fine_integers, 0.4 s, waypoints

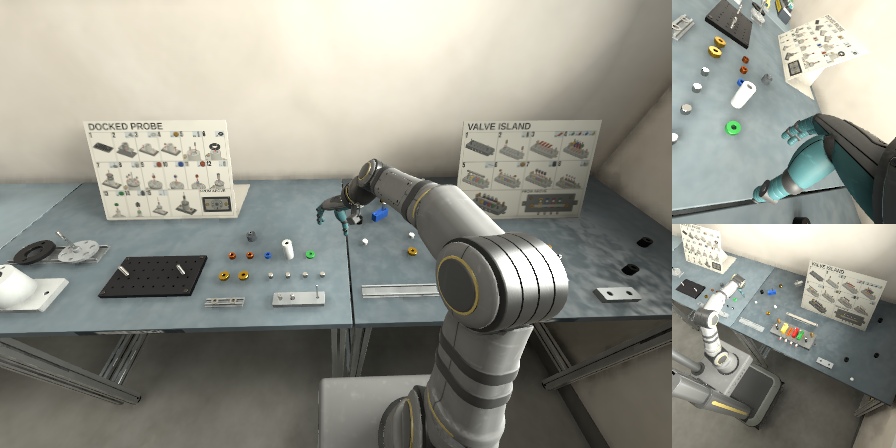R 503 150 78, 0 0 -100, 58 81 0, 72, tips 13 -3 105, 18 82 106, 4 81 105. Base. Camera 22 156 551, 72 -2 -69, -3 -100 0
50324,14982,7782,9587,29892,-59,7166,1290,-276,10460,1766,8152,10570,357,8147,10536,0,0,0

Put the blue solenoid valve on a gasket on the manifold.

54948,8591,9600,20034,24138,-39,7119,1295,-274,10463,1763,8146,10573,389,8165,10532,-1,4,0
